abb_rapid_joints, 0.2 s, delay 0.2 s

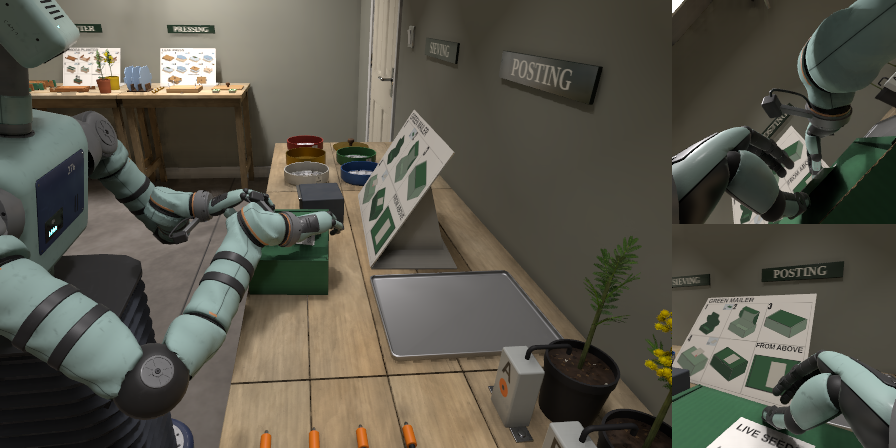R joints 58 30 -43 106 28 -62 109, 594 42 915, 30 72 -63, 94 -13 30, 14, tips 15 25 105, 17 52 106, 3 52 105. L joints 33 23 -47 138 -16 -90 76, 471 53 939, 81 -8 -58, -58 9 -81, 29, tips 13 -15 104, 18 -56 106, 3 -56 106. Torso joints 166. Base. Camera 497 -754 1318, 13 89 -44, 99 -14 1
T_ROB_R: MoveAbsJ [58.1,29.8,-42.8,106.1,28.4,-62.3,109.1], vmax, fine, tool0;
T_ROB_R: g_MoveTo 14.5;
T_ROB_R: Set_thumb [14.6,25.0,104.9];
T_ROB_R: Set_index [17.4,52.1,105.7];
T_ROB_R: Set_middle [3.4,52.1,105.3];
T_ROB_L: MoveAbsJ [32.7,22.9,-46.6,138.4,-15.5,-89.9,76.0], vmax, fine, tool0;
T_ROB_L: g_MoveTo 29.1;
T_ROB_L: Set_thumb [13.4,-14.6,104.0];
T_ROB_L: Set_index [17.6,-56.2,105.8];
T_ROB_L: Set_middle [3.2,-56.2,105.6];
Set_torso [165.8];
Set_base [0.0,0.0,0.0];

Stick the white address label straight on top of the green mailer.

T_ROB_R: MoveAbsJ [57.9,29.7,-43.1,105.3,27.5,-61.7,108.8], vmax, fine, tool0;
T_ROB_R: g_MoveTo 15.7;
T_ROB_R: Set_thumb [-2.1,23.8,103.0];
T_ROB_R: Set_index [17.4,52.3,105.8];
T_ROB_R: Set_middle [3.3,52.8,105.6];
T_ROB_L: MoveAbsJ [32.8,22.8,-46.4,138.0,-15.3,-89.8,76.0], vmax, fine, tool0;
T_ROB_L: g_MoveTo 25.8;
T_ROB_L: Set_thumb [13.4,-18.3,104.1];
T_ROB_L: Set_index [17.5,-57.0,106.0];
T_ROB_L: Set_middle [3.2,-56.6,105.9];
Set_base [0.1,0.0,0.0];
